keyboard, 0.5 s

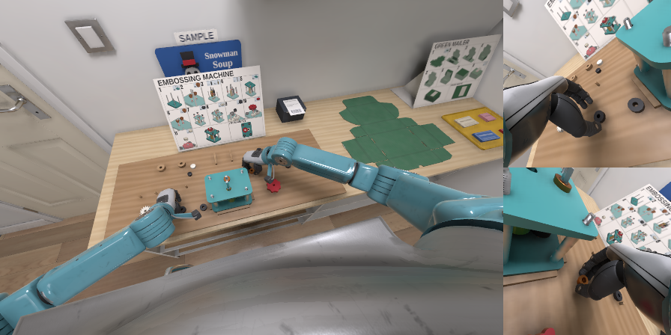R 2 597 362, -3 100 2, -82 -3 57, 17, tips 15 30 124, 24 62 126, 6 63 126. L -257 574 197, -2 100 5, 47 5 -88, 40, tips 15 -19 124, 24 -74 125, 6 -74 125. Base. Camera 623, 0 85 53, 100 0 0

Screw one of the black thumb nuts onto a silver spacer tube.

R> a1 r61 s2 q3 x17 thumb 2 17 -6 index -2 -10 -4 middle 0 -7 -4 L> x1
